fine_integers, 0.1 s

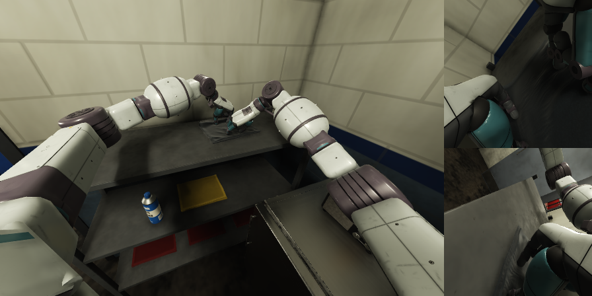R 761 264 1222, 34 41 -85, -75 67 3, 29, tips 20 24 153, 22 92 155, 9 54 93. L 854 377 1223, 23 25 -94, -75 66 -1, 29, tips 21 -23 153, 22 -92 155, 8 -54 93. Head 25 33. Camera 114 37 1564, 76 35 -54, 42 -91 0
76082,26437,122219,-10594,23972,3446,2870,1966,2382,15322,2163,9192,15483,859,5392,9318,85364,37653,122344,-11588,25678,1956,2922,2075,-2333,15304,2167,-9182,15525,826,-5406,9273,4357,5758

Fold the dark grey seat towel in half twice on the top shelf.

76238,26543,121945,-10602,24036,3499,2158,2131,2880,15324,2265,8594,15483,856,5398,9336,85443,37700,122035,-11611,25706,1995,2120,2181,-2771,15303,2268,-8417,15467,794,-5425,9269,4355,5758
